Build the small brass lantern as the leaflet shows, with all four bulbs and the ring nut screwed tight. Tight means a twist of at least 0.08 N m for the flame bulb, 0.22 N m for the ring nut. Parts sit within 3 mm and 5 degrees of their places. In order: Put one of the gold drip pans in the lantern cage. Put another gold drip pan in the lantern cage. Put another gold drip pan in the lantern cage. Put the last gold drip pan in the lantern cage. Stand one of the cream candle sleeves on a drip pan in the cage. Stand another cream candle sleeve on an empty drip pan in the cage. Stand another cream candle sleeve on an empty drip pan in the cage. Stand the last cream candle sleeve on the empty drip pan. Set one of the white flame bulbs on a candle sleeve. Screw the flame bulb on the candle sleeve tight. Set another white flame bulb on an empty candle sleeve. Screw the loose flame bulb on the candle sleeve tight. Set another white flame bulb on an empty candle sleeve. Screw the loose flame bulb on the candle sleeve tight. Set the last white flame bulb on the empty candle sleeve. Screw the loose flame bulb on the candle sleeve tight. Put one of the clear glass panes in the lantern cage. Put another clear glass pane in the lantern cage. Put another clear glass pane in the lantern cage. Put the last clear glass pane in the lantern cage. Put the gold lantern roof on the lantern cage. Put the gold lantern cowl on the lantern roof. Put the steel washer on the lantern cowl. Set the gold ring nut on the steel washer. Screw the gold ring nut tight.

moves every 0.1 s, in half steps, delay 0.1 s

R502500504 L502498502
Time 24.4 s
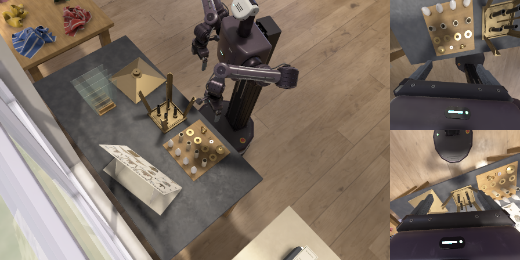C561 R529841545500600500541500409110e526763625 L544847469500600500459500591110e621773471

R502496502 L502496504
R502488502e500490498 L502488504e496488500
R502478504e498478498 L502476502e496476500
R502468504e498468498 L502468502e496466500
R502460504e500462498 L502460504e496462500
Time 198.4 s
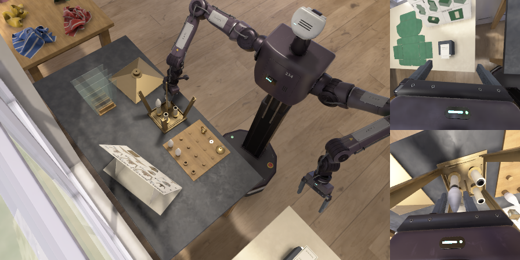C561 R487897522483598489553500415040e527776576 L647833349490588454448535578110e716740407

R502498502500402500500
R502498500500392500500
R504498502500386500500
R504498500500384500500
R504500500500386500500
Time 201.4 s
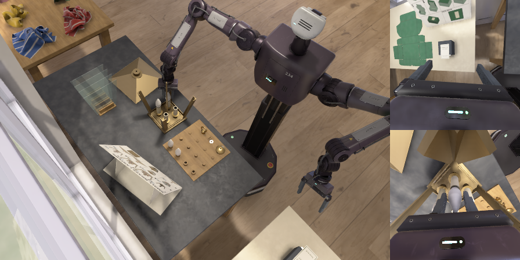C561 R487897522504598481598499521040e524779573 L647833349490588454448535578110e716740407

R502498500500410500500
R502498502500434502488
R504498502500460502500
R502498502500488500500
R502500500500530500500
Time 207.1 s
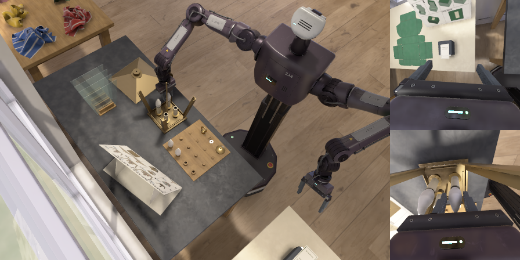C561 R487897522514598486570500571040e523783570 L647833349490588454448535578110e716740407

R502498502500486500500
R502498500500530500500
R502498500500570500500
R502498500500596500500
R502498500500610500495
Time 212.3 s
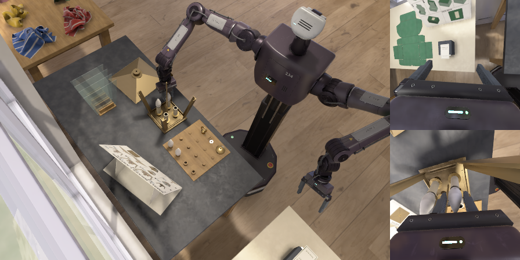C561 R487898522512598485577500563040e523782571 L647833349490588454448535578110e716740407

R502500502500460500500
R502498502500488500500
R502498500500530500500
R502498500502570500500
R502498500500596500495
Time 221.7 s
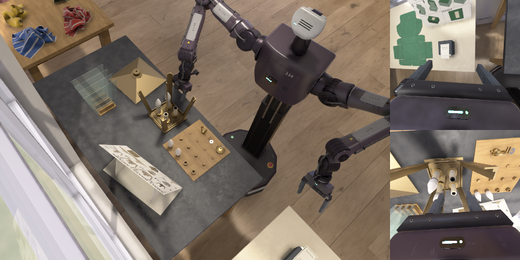C561 R506875505485597479572497431053e531764579 L647833349490588454448535578110e716740407

R554486399494460497500
R547490394494460497500
R541496394494462495500
R543500394497464494500
R545500394495464493500
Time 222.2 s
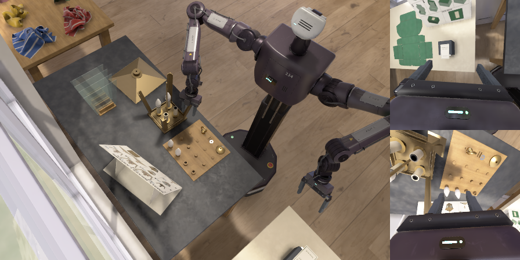C561 R519873475498596471592491463053e521785567 L647833349490588454448535578110e716740407

R549500394495464493500e470576415
R553496397494464495500
R552490399492464495500
R547488410493468493500
R542484422493470493500
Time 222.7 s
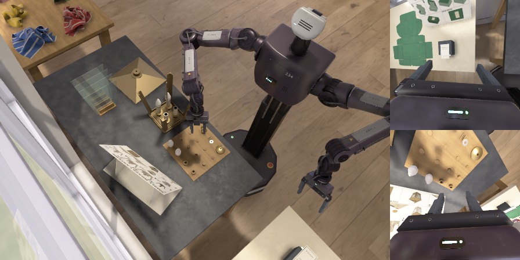C561 R532872446514593467599484497053e515802543 L647833349490588454448535578110e716740408

R534484437494474495500
R529486453494482497500
R519490470496488498500
R512496485498492498500
R505498494
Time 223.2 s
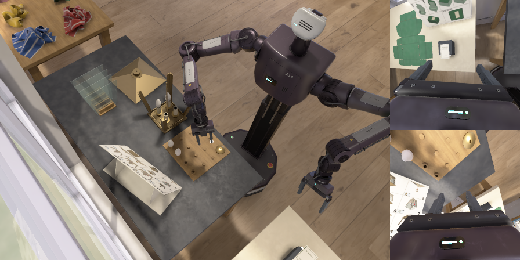C561 R539869434523592467597481514053e515806530 L647833348490588454448535578110e716740408

hold
hold
R500498504
hold
hold
R500500504
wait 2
R500498504
hold
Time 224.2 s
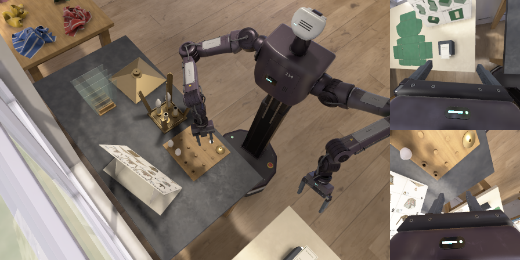C561 R539869434523591467597481514053e515806530 L647833349490588454448535578110e716740408

B500498501
B500492504
B500484507
B501476511
B501469515
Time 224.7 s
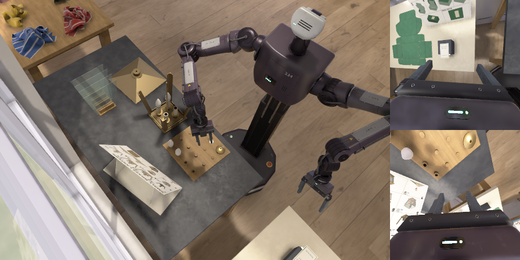C561 R537869435523592467597481516053e509806532 L647834351491588454447534577110e713740413

B501461518
B501455521
B502450524
B502445526
B502441527
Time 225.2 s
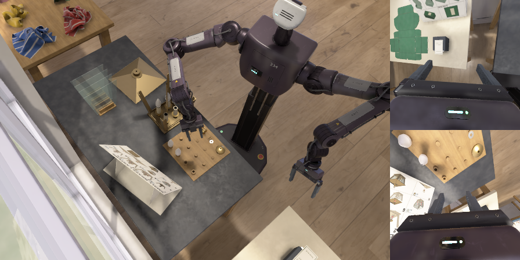C561 R523869442526591469595481524053e487806536 L639833368495588453441535573110e700740436

B502439528
B502438529
B502437530
B503438530
B503440529
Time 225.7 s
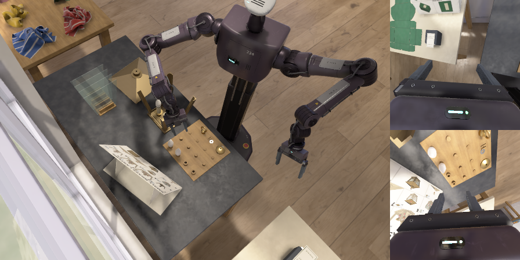C561 R503869450530591472592481534053e456806539 L626833389500588453433535566110e679740464

B502443527
B502447525
B502451523
B501457520
B500464517
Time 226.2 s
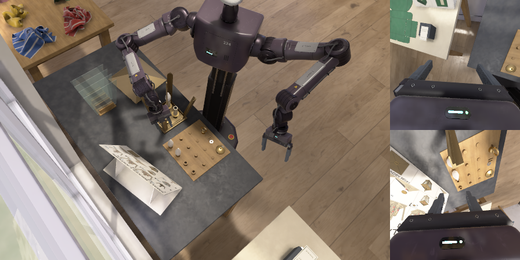C561 R484869455532591475588481543053e430806539 L613833406505588453427535559110e660740485

B500471514
B501478511
B501486507
B500494503
hold
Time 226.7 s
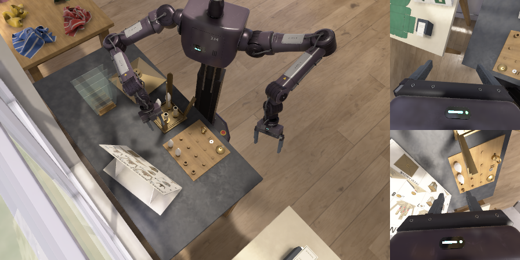C561 R476869456533591477586481547053e421806538 L607833413507588453425535555110e652740492

hold
hold
hold
hold
hold
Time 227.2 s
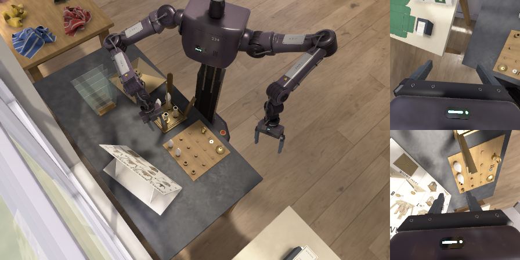C561 R477869456533591477586481547053e421806538 L608833413506588454424535556110e652740492

hold
hold
hold
R512510499500494502500
R525524492501486506500e514502461
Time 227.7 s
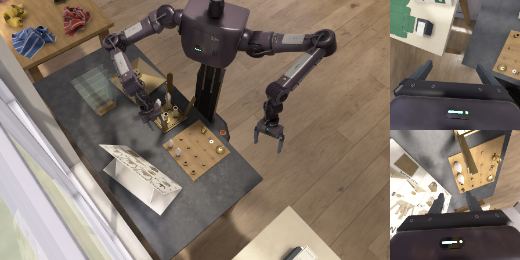C561 R477869456533591477586481548053e422807537 L608833413507588454424535556110e652740492

R540538484503478510500e524498436
R555546477505472515500
R565556474504466517500
R567562473502464518500
R563566472498464518500
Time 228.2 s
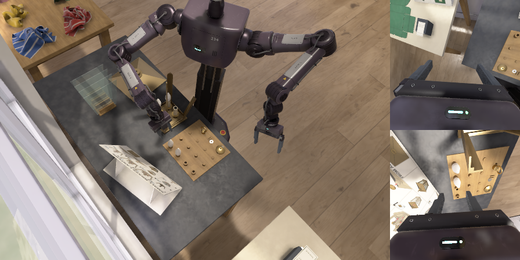C561 R491882450526596488572488568053e434809517 L608833413507588454424535555110e652740492

R557570476496466516500
R542568482495472514500
R529562487493478509500
R517554494495488506500
R504544498496496502500
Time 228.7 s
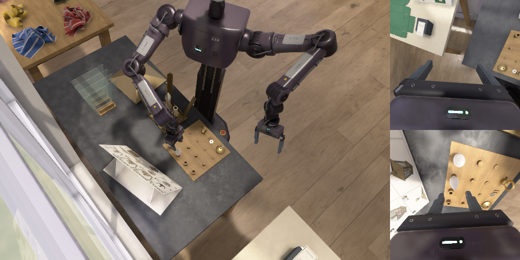C561 R504901443517598491552499585053e449814507 L608833413506588454424535555110e652740492

R500530502498498500500
R500518504
hold
hold
hold
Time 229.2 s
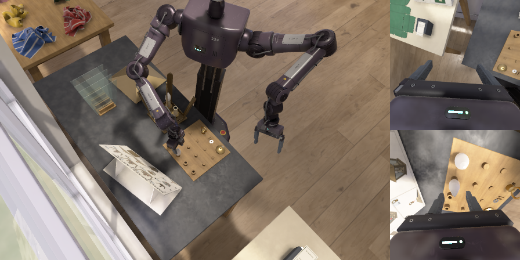C561 R505907443516598491551500586053e451816507 L608833413507588454424535556110e652740492

hold
R498518504
R496536504
R498544504
R498542502
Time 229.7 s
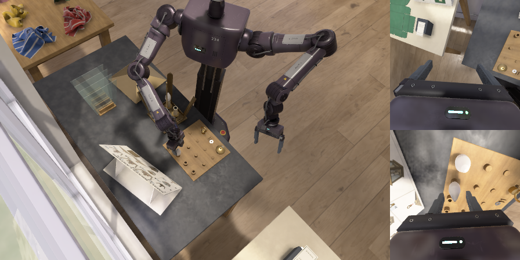C561 R504914443516598491551500586053e453818507 L608833413506588454424535556110e652740492

R498532502
R500520504498500500460
R500510504498500500460
R498504504500500500460
hold
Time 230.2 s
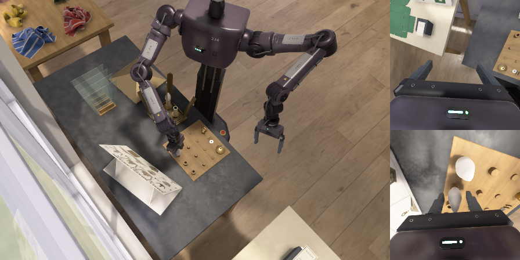C561 R504920443516598490551500586045e455820507 L608833413506588454424535556110e652740492

R498498502500500500460
R498498502500500500468
hold
hold
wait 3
R500478504
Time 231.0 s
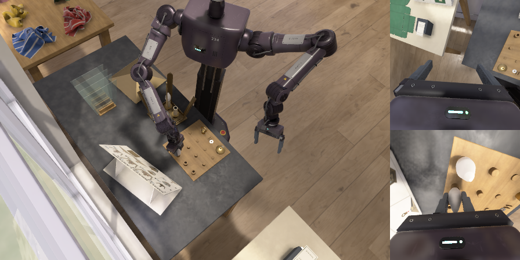C561 R504920443516598491551500586031e455820507 L608833413507588454424535556110e652740492

R500456504
R499442510500490500500
R500434518500478500500
R497430528500466500500
R496432542500454500500
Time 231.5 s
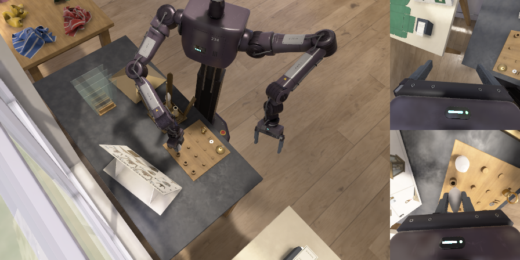C561 R504904447518598493537501593031e447815508 L608833413506588454424535556110e652740492

R493436550500450500500
R492442556502450500500
R490444561502450500500e466454503
R485446567500450500500e460436502
R479452572502450500500e459436508
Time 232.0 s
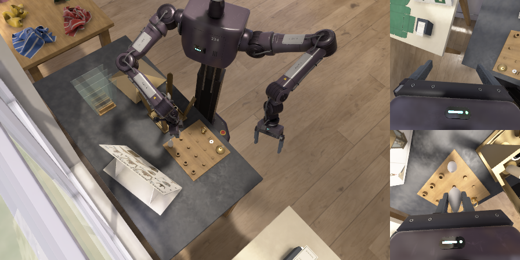C561 R502888462518598501489501599031e436803510 L608833413506588454424535556110e652740492

R476458578502448498500e463438512
R470464581502448498500e464446521
R466472581502450500500e465448525
R462484581500450500500e469460529
R460498578500450500500e470480537
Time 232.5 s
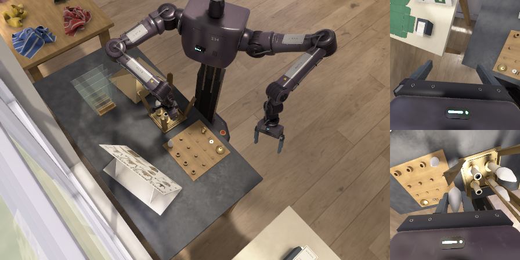C561 R493879483516598510443501582031e426788517 L608833413506588454424535556110e652740492

R461514570502454500500e479494532
R464526559502458500500
R474538544500468500500
R483542528500480500500
R491534513500490500500
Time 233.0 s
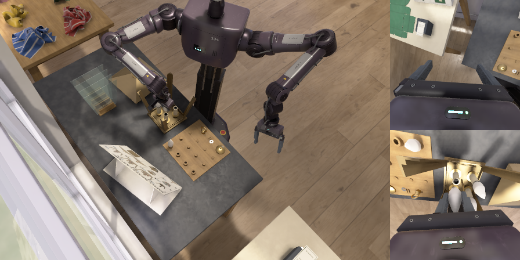C561 R485887497511598516419500558031e422789524 L608833413507588454424535556110e652740492

R498522504
R500512502
hold
hold
hold
hold
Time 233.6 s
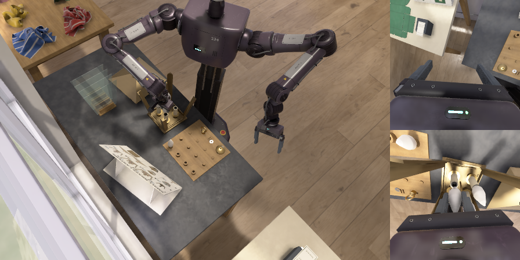C561 R485891497511598516418500557031e422791524 L608833413507588454424535556110e652740492

R500498502
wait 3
R500500504
R502504502
R502508502
R500508502
R498508502
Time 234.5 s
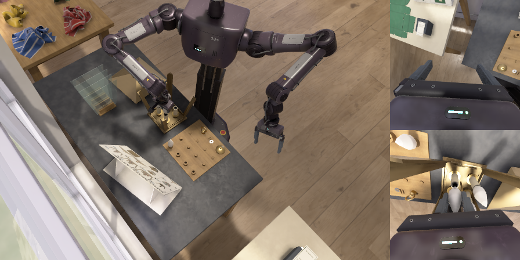C561 R485892497511598516418500557031e422792524 L608833413507588454424535556110e652740492

R498510504
R500510504
R500510502
R500510502
R500508502
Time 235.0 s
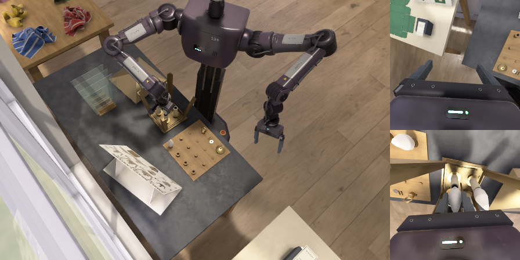C561 R485895497511598516418500557031e423793523 L608833413507588454424535556110e652740492

R500508502
R500510502
R500508502
R500498502
hold
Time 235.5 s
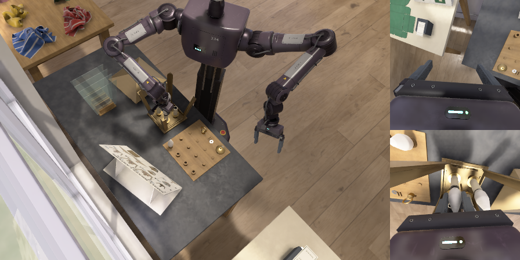C561 R485896497511598516418500557031e423794523 L608833413507588454424535556110e652740492

hold
hold
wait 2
R502498502500536500505
R502498502500570500500
R502498502500572500500
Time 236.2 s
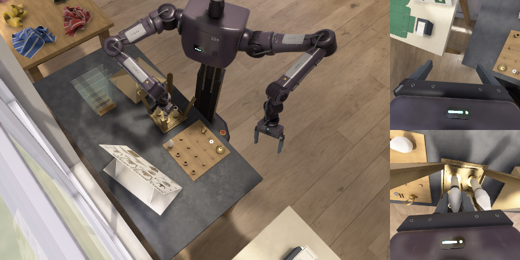C561 R485896497514598513430500571031e421795528 L608833413507588454424535556110e652740492

R502498502500560500515
R502498502500538500510
hold
R500500502500470500500
R500500502500430500500e516492457
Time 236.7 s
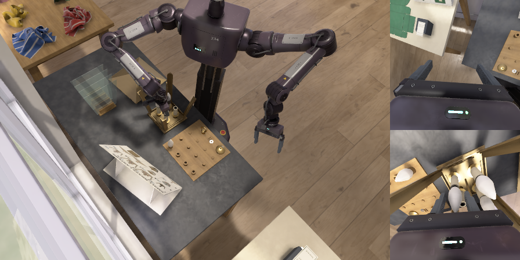C561 R485896497517598508458500591046e420796531 L608833413507588454424535555110e652740492

R498500502500404500505
R498500504500390500500
R500500504500386500500e535482435
R500498504500386500500
R498498504500386500500
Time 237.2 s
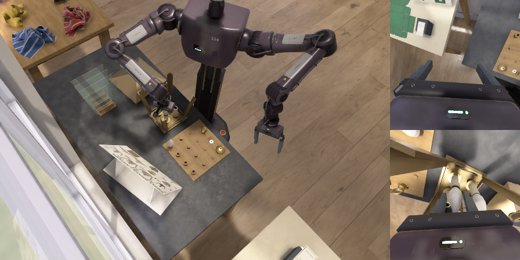C561 R485896497503598519401500515041e428792515 L608833413507588454424535556110e652740492

R498498502498390500500
R498498502498410500500
R498500502500436500487
R498500504500462500500
hold
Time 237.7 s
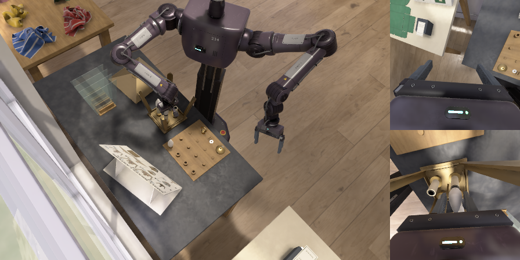C561 R485896497488598515422500437041e434789507 L608833413506588454424535556110e652740492

R500500502500530500500
R502500504500572500500e484504517
R502500504500596500500
R502500504500610500495
R502500502500616500500
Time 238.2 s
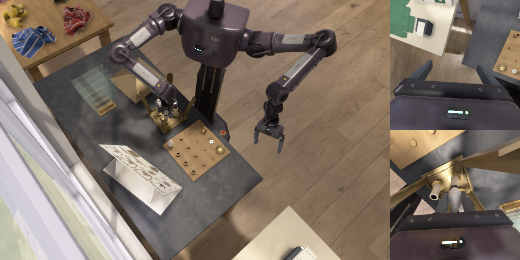C561 R485896497497598519401500486031e429792514 L608833413507588454424535556110e652740492

R502500502500614500500
R502500502498614500500
R502500502500610500500
R502500502500590500500e480506544
R502500502500566500515
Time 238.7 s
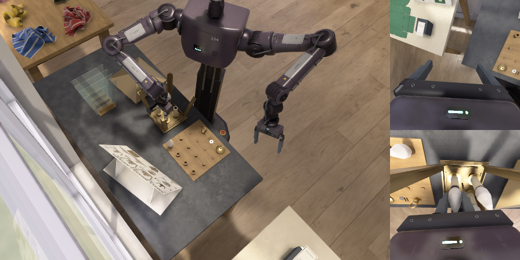C561 R485896497515598511440500580031e421796530 L607833413507588454424535556110e652740492

R502500502500540500509
R502500502500512498500
R500500502500470500500
R498500502500430500500
R498498502500402500500e524488444
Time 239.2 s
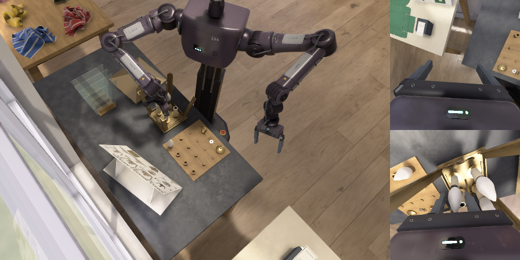C561 R485897497516598510446500584045e421796529 L608833413507588454424535555110e652740492

R500498502500390500500
R500498502500386500500
R500500504500386500500e536484439
R498500504500386502500
R498498504498390500500
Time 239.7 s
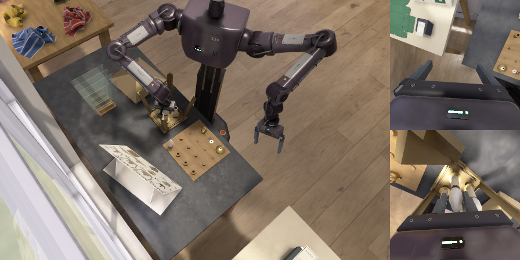C561 R485897497499598519400500494040e430792512 L608833413507588454424535556110e652740492

R498498504500410500500
R498500504500434500488
R498500502500460500500
R498498502500488500500
R500498504500532500500e493502507
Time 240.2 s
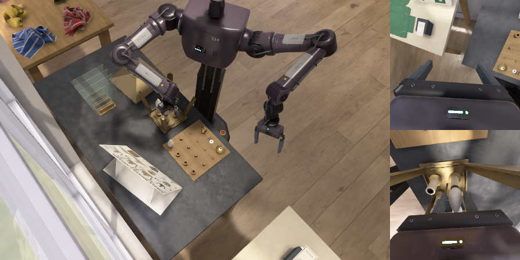C561 R485897497487598514425500434036e434789507 L608833413506588454424535556110e652740492

R500500504500572500500
R502500504500596500500
R502500504498608500495
R502500504498614500500e467514549
R502500504500614500500
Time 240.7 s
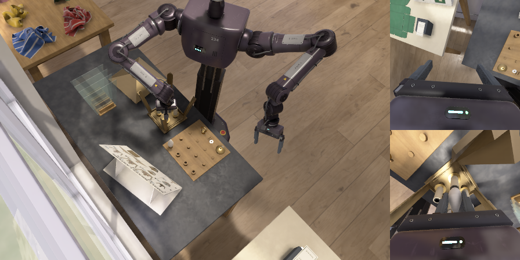C561 R485897497502598519400500508031e427793517 L607833413507588454424535556110e652740492

R502500504500614500500
R502500502500610500500
R502500502500590500500e480506544
R502500502500566500514
R502500502500538500509
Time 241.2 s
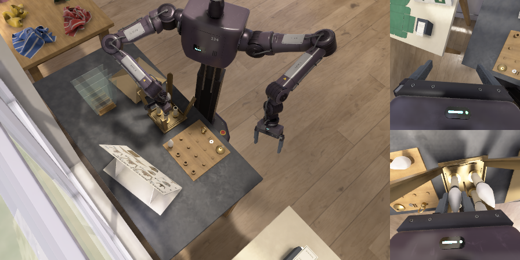C561 R485897497516598509451500587031e420796531 L607833413506588454424535556110e652740492

R502500502500518498500
hold
R500500502500502500500
hold
hold
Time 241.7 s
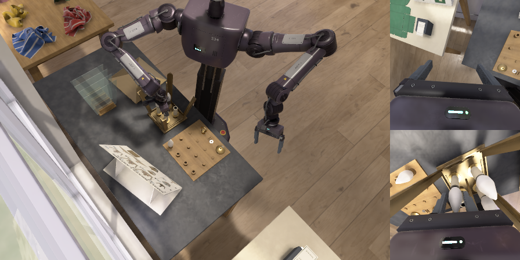C561 R485897497518598507464500593040e419796533 L608833413507588454424535556110e652740492

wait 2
R500498504500462500500
R500498504500422500500
R500498502500402500500e524488442
R500500502500392500500
R500500502500386500500
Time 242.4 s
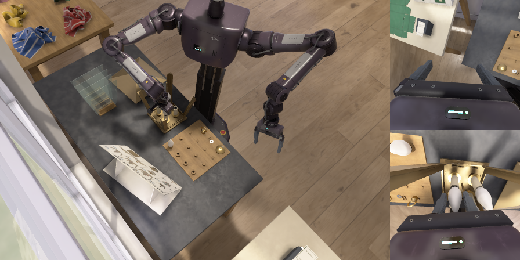C561 R485897497509598517412500547040e424794522 L608833413507588454424535555110e652740492

R498498502498384500500e536480439
R498498504498386500500
R498498504500390500500
R498498502500410500500
R498500502500436500488
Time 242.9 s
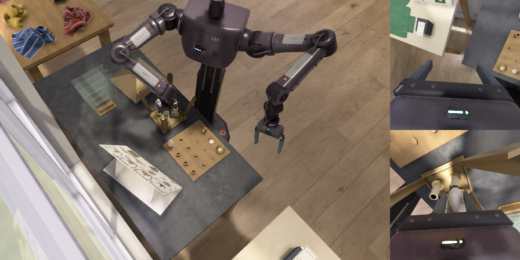C561 R485897497490598516415500448040e433790508 L608833413506588454424535556110e652740492

R498500502500462500500
hold
R500500504498530500500
R500500504498572500500
R500500504500598500500
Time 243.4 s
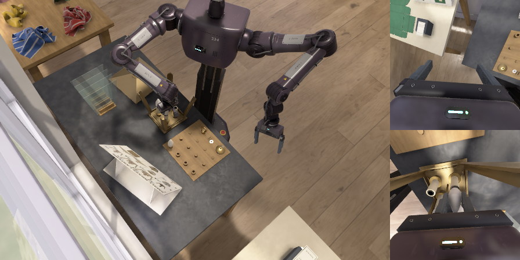C561 R485897497492598517410500456031e432791510 L608833413506588454424535556110e652740492

R502500504500610500495e472516539
R502500504500614500500
R502500504500614500500
R502500504500614500500
R502500504500610500500e473508554
